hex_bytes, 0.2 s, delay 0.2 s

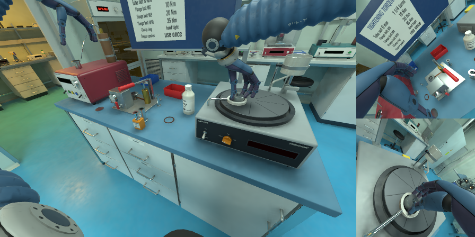R 203 245 475, 0 100 0, 98 0 20, 40, tips 10 37 144, 26 92 144, 6 93 143, -11 112 137. L -437 22 662, 0 100 0, -48 0 -88, 116, tips 15 27 139, 23 -111 142, 6 -111 142, -11 -111 137. Camera 436, -4 58 81, 100 7 0

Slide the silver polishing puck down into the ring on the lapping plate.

80080080080080080065C8434F886D81A9997FF7FE9DE823800800800800800800800800800000800800800800800800800800800800800800
